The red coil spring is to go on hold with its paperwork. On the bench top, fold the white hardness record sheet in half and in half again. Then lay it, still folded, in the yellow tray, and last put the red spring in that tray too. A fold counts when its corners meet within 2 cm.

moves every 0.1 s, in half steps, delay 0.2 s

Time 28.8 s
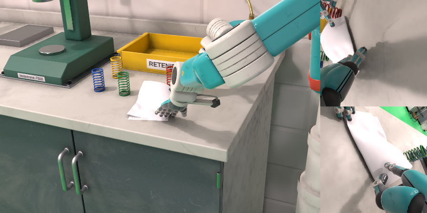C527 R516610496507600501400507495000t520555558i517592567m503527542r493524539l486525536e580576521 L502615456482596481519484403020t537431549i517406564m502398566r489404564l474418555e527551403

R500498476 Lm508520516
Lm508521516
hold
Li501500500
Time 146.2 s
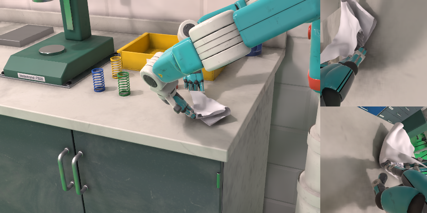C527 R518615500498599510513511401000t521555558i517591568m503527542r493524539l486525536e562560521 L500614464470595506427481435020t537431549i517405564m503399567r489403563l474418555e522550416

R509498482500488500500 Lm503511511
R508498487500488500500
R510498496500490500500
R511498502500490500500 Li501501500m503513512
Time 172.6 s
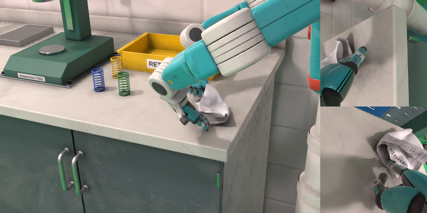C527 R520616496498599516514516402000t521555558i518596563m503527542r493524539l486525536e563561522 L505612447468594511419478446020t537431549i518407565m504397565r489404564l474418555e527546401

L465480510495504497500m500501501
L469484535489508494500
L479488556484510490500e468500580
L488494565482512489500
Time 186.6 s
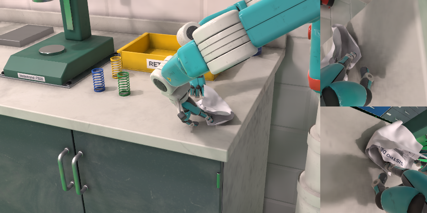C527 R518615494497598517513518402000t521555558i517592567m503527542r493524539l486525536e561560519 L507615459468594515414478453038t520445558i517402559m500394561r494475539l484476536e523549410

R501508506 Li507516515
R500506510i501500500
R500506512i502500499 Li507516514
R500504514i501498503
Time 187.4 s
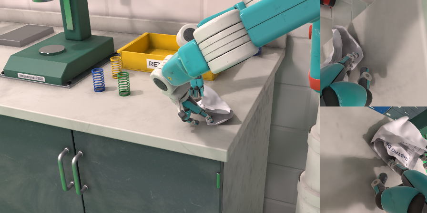C527 R517616498498599516514517402000t521555558i519597561m503527542r493524539l486525536e561560518 L507615459469594515414479453036t520445558i518403561m502395563r494475539l484476536e523549410

Ri498495506
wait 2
R502504502 Li506516514
R503508504
R501508506i498493508 Li505516514
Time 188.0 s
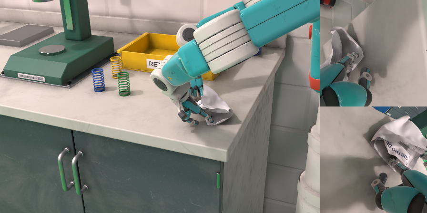C527 R517616498498599517514517402000t521555558i519598560m503527542r493524539l486525536e560560517 L507615459469594515414479453036t520445559i518403561m502396563r494475539l484476536e523549410

R499506508i497486514
R500502510i496486515
R498502512i495486515
R498504514i494485514 L498510498
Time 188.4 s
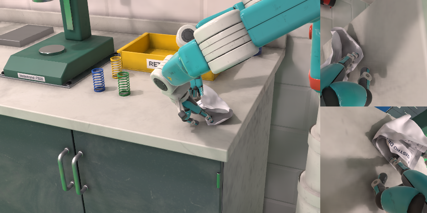C527 R517617500498599516514516402000t521555558i518598560m503527542r493524539l486525536e560560517 L507615459469594515414479453036t520445559i518403561m501396564r494475539l484476536e523549410

R500506514i494485514
hold
R501504508
R501504506i497485514
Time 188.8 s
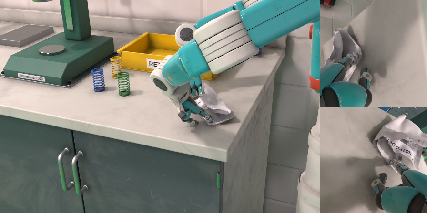C527 R516617501498599516514516402000t521555558i516598559m503527542r493524539l486525536e559559516 L507615459469594516415479452036t520445559i517403561m500396564r494475539l484476536e523549411

Ri499485515
Ri500485515 Li507517514
Ri501485514 L500504498i508517514e495492505
Ri501485515 L500492498
Ri501485515 L493484495i509516513
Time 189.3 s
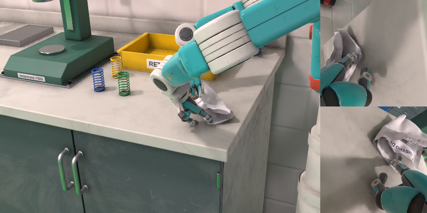C527 R516617501498599516514516402000t521555558i517598560m503527542r493524539l486525536e559559516 L507615460469594516415479452036t520445559i517403561m500396564r494475539l484476536e523548411

R505504503 L487478492i508514511
R506504501i500485515 L477480496i504504503
R508504499i499485515 L467486507i497493495
Ri498485514 L465492522i494489491
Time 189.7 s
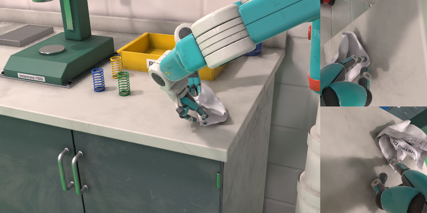C527 R516617501498599516513516402000t521555558i519597561m503527542r493524539l486525536e559560517 L503611459467593514415477453027t520445559i525418574m503399567r494475539l484476536e522546410

Ri497485514 L472496537t500500499i495491492
Ri497484514 L481498535i497496495
Ri497484514 L493498519
Ri497484514
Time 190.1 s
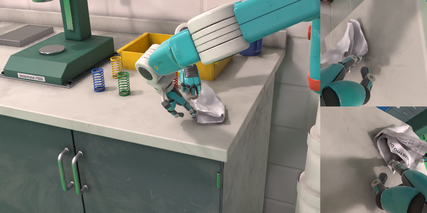C527 R516616501498599515513515402000t521555558i518596562m503527542r493524539l486525536e560560517 L497610464466593514415476453033t520445558i519406565m503399567r494475539l484476536e520547418

hold
hold
R504498499500500500500
hold
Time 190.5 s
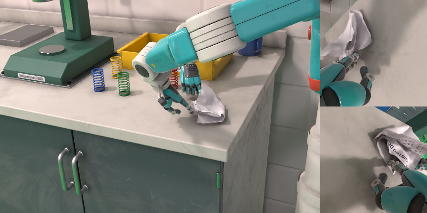C527 R516616501498599515514515402000t521555558i517596562m503527542r493524539l486525536e560560517 L496610465466593514415476453033t521445558i518406564m503399567r494475539l484476536e520547418

Ri498483513
Ri499483512
hold
Ri500484511
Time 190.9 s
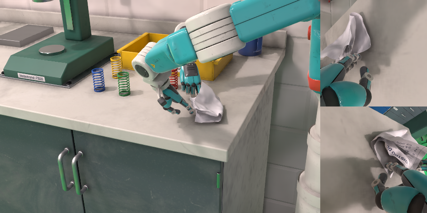C527 R516615500498599513514513402000t521555558i516591568m503527542r493524539l486525536e560559517 L496610465466593514415476453033t521445558i518406564m503399567r494475539l484476536e520547418

R505508505506500501500i501486510
R506512509511502502500 L504498501
R508516511513502504500i501487509
hold
Ri501483513 Lt500500501
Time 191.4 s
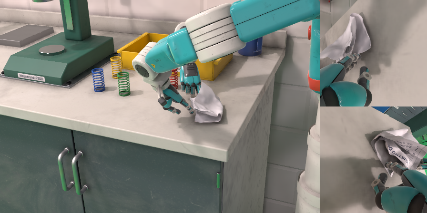C527 R516616501498599515513516402000t521555558i517594564m503527542r493524539l486525536e560560518 L497610465466593514415476453033t521445558i518406564m503399567r494475539l484476536e520547418

R507512503i502484513
Ri503484513
R507510503i504484513 L504498499
Ri504484513
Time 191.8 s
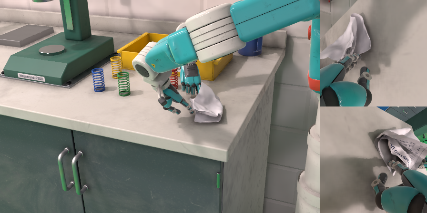C527 R516616502497599515513516402000t521555558i517596563m503527542r493524539l486525536e560560518 L497610465466593514415476453033t521445559i518406564m503399567r494475539l484476536e520547418

Ri505485513
Ri505486513
Ri505486512
Ri505485513
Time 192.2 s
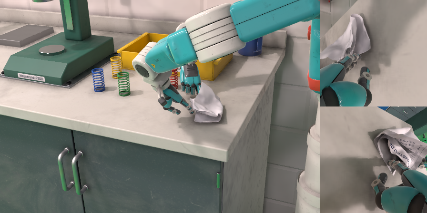C527 R516616502497599516512516402000t521555558i518596562m503527542r493524539l486525536e560560518 L497610465466593514415476453033t521445559i518406564m503399567r494475539l484476536e520547418

Ri503484514
hold
Ri501484514
Ri500484514
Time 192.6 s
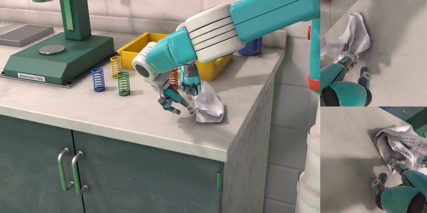C527 R516616502497599516512516402000t521555558i519596562m503527542r493524539l486525536e560560518 L497610465466593514415476453033t521445559i518406564m503399567r494475539l484476536e520547418

Ri499484514
Ri498484514
hold
Ri498484514
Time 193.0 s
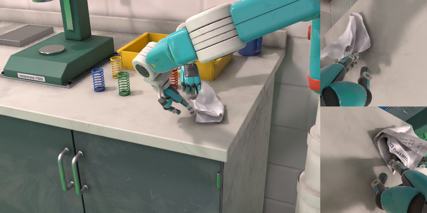C527 R516616502497599516513516402000t521555558i517596562m503527542r493524539l486525536e560560518 L497610465466593514415476453033t521445559i518406564m503399567r494475539l484476536e520547418

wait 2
Ri499484514 L502500512500508500500
Ri500484514 L502500524500514500500
L503500532500516500500
L509500531500514500500
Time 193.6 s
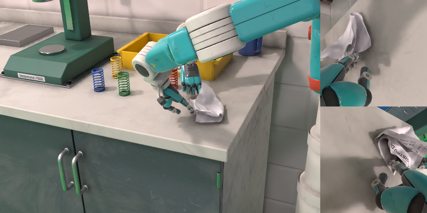C527 R516616502497599516513516402000t521555558i517596562m503527542r493524539l486525536e560560518 L497610467467593516413476458033t521445559i518406564m503399567r494475539l484476536e520548421

Ri500484514 L520500521500510500500
L529500514
Ri500484514 L532498509
L532500507
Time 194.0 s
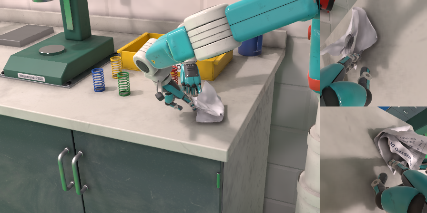C527 R516616502497599516513516402000t521555558i518596562m503527542r493524539l486525536e560560518 L499610472468593518410476464033t521445559i518406564m503399568r494475539l484476536e520549424

L523506504
L512512502
Ri499484514 L506516499
Ri498484514 L502518498
